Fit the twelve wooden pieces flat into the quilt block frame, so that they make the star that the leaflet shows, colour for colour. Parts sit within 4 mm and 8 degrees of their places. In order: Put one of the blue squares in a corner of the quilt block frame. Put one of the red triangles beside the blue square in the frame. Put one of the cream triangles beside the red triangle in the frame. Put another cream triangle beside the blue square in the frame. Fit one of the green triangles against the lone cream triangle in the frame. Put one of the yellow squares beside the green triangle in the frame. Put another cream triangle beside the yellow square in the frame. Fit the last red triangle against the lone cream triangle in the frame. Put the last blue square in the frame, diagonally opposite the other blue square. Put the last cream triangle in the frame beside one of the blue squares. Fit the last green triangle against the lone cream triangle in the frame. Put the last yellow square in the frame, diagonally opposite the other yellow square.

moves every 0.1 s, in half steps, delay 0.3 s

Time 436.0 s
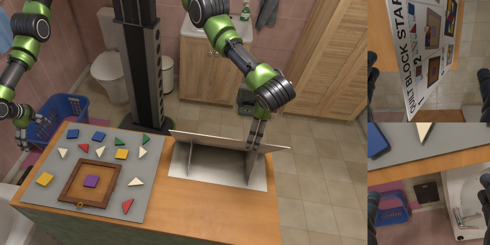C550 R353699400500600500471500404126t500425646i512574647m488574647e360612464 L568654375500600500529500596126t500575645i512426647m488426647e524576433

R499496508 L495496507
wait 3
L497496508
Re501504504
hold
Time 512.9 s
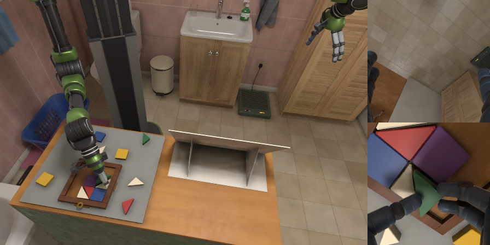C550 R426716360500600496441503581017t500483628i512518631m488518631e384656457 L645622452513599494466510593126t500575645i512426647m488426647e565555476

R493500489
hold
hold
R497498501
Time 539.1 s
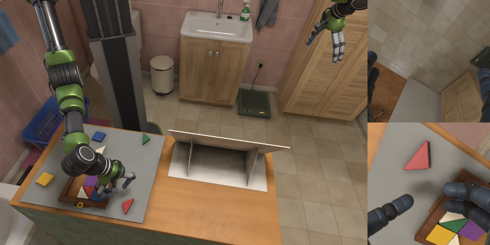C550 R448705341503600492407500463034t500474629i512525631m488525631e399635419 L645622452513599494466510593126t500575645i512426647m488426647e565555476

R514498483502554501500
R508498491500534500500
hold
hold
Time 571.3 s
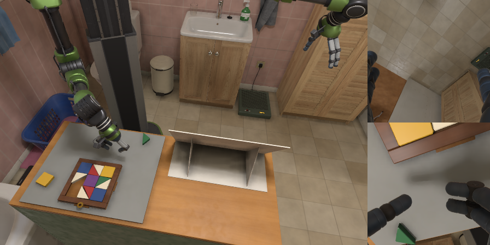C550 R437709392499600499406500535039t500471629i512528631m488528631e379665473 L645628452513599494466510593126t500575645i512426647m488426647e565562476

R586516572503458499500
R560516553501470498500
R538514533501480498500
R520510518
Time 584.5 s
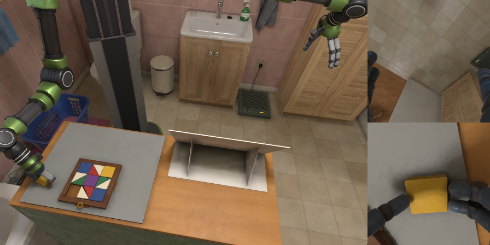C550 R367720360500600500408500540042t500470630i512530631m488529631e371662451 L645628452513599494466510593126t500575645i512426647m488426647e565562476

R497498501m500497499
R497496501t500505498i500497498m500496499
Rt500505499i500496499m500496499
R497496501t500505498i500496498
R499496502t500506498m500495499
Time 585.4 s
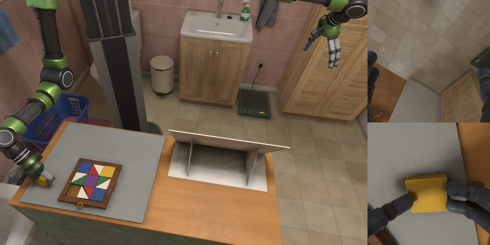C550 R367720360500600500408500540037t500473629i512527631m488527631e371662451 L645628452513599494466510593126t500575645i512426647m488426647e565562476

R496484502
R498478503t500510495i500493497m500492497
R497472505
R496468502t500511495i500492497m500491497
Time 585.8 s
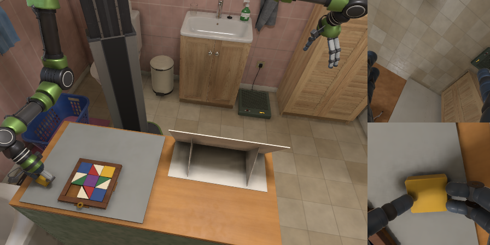C550 R367719360500600500408500540037t500473629i512527631m488527631e371662451 L645628452513599494466510593126t500575645i512426647m488426647e565562476

R496472502
R497480501t500512495i500491497m500490497
hold
Rt500513494i500490497m500489496
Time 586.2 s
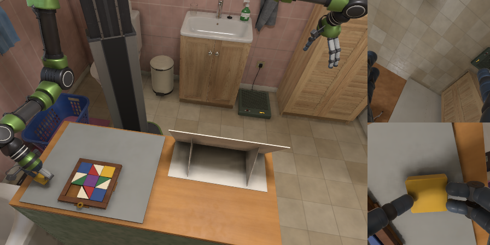C550 R367715361500600500408500540037t500474629i512528631m488528631e371662452 L645628452513599494466510593126t500575645i512426647m488426647e565562476

hold
Rt500514493i500489496m500488495
R500498500
R509494496501498498500
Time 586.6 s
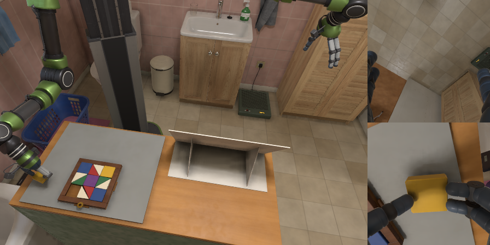C550 R367713361500600500408500540037t500474629i512528631m488528631e371662452 L645628452513599494466510593126t500575645i512426647m488426647e565562476

R525488489501494498500
R555482476501488498500
R586482462500482500500
R615486452500476500500
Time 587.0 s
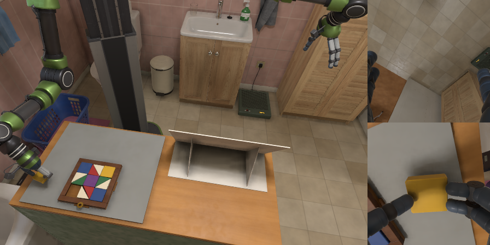C550 R368712360500600500408500539037t500474629i512528631m488528631e371662451 L645628452513599494466510593126t500575645i512426647m488426647e565562476

R626492448498472499500
R620504455499474497500
R601512463499478497500
R571518476499484497500
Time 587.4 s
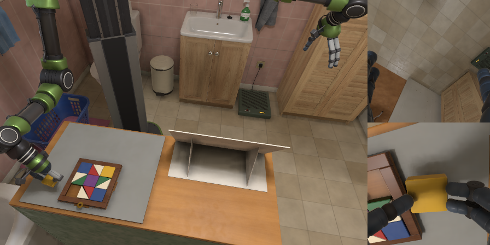C550 R382710354500600500404500530037t500474629i512528631m488528631e373660446 L645628452513599494466510593126t500575645i512426647m488426647e565562476

R543520485
R520514493
hold
hold
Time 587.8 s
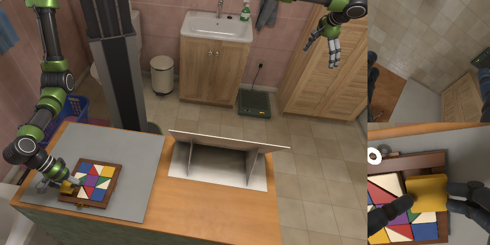C550 R397712348500600500402500518037t500474629i512528631m488528631e377657438 L645629452513599494466510593126t500575645i512426647m488426647e565562476

R499500502
hold
hold
R501502498
R504502498
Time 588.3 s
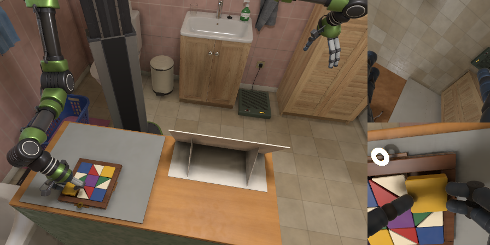C550 R399713347501600500401501517037t500474629i512528631m488528631e378657437 L645628452513599494466510593126t500575645i512426647m488426647e565562476

R504504498
R503506499
R500510500
R497514501500498500500
R497514501
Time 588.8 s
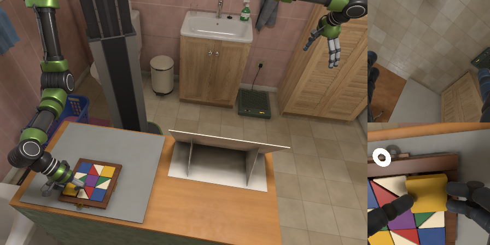C550 R400714347501600500401501517037t500474629i512528631m488528631e378656437 L645628452513599494466510593126t500575645i512426647m488426647e565562476

R496512502
R498506503500500500500
R498506503
hold
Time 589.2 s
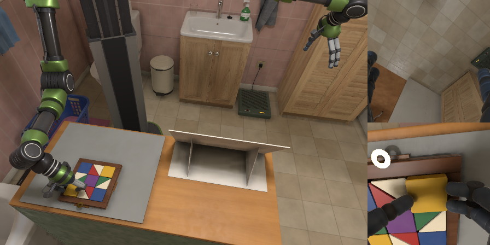C550 R400715347501600500401501517037t500474629i512528631m488528631e378656436 L645628452513599494466510593126t500575645i512426647m488426647e565562476

hold
hold
hold
hold
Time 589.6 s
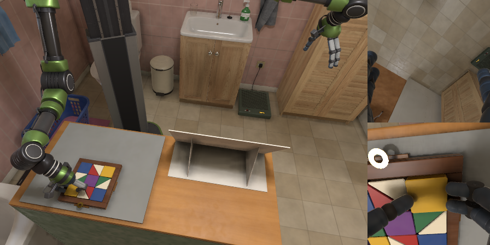C550 R400717347501600500401501516037t500474629i512528631m488528631e378656436 L645628452513599494466510593126t500575645i512426647m488426647e565562476

R497498501
Rt500508497i500494498m500494498
Rt500499500i500499500m500499500
Rt500498500i500502500m500502500
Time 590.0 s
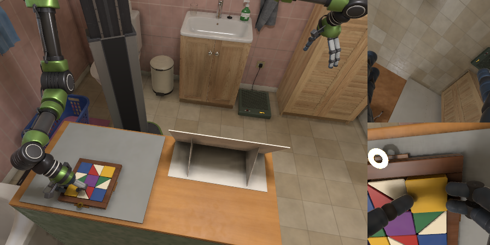C550 R400717347501600500401501516037t500474629i512528631m488528631e378656436 L645628452513599494466510593126t500575645i512426647m488426647e565562476

Rt500497500i500503500m500503500
Rt500496500i500504500m500504500
Rt500496500
Rm500501500
hold
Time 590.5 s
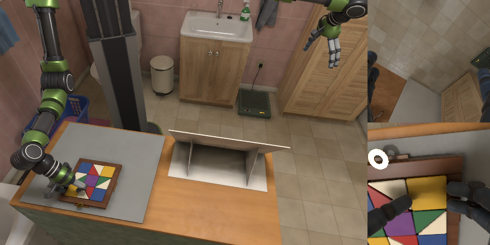C550 R400717347501600500401501516041t500471629i512529631m488529631e378656436 L645628452513599494466510593126t500575645i512426647m488426647e565562476

R499490502
R497476501
R503448499t500500501
R515416497
R530384492
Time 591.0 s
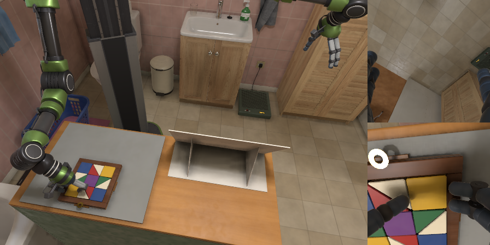C550 R400717347501600500401501516046t500468629i512531631m488531631e378656436 L645628452513599494466510593126t500575645i512426647m488426647e565562476

R543364490
R547362490
R546374492502500501500
R535400495
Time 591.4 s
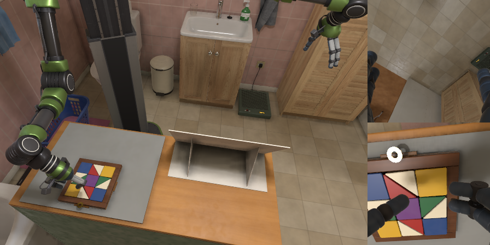C550 R403705346501600500401501516046t500468630i512531631m488531631e379656436 L645628452513599494466510593126t500575645i512426647m488426647e565562476

R525428496
R513456498500500500500
R505476499
hold
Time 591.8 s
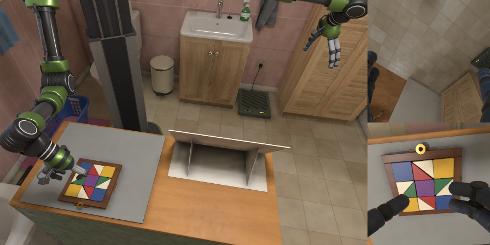C550 R410685345500600500401500516046t500468630i512531631m488531631e382653430 L645629452513599494466510593126t500575645i512426647m488426647e565562476

hold
hold
hold
hold
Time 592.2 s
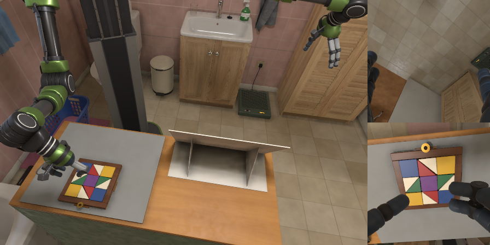C550 R412680344500600500401500516046t500468630i512531631m488531631e383652428 L645628452513599494466510593126t500575645i512426647m488426647e565562476

hold
hold
hold
hold
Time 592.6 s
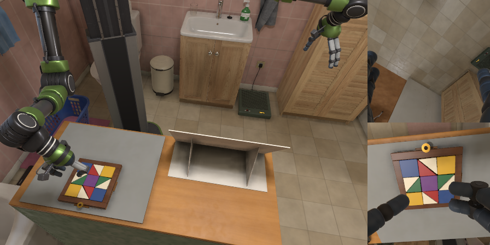C550 R412680344500600500401500516046t500468630i512531631m488531631e383652428 L645628452513599494466510593126t500575645i512426647m488426647e565562476

hold
hold
hold
hold
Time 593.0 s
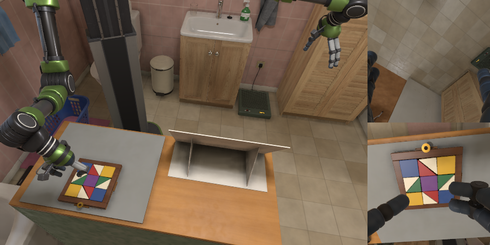C550 R412680344500600500401500516046t500468630i512531631m488531631e383652428 L645628452513599494466510593126t500575645i512426647m488426647e565562476

done
